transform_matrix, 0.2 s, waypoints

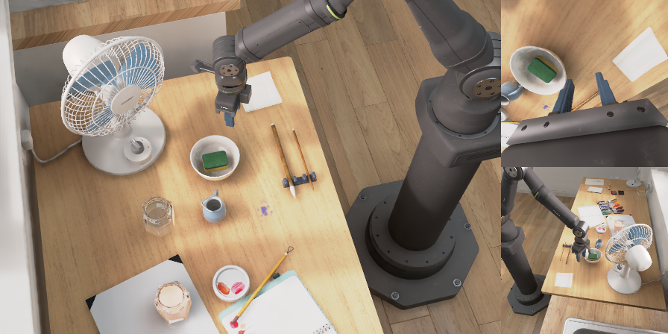R 566 -119 99, -1 0 -100, -48 -88 1, 42. Camera 730 806 1511, -11 -48 -87, -97 23 -1
matrix: 0.880 -0.475 -0.009 0.566 -0.475 -0.880 -0.004 -0.119 -0.006 0.007 -1.000 0.099; gripper: 0.042

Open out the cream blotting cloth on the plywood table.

matrix: 0.519 -0.854 -0.027 0.500 -0.855 -0.519 -0.010 -0.204 -0.006 0.028 -1.000 0.084
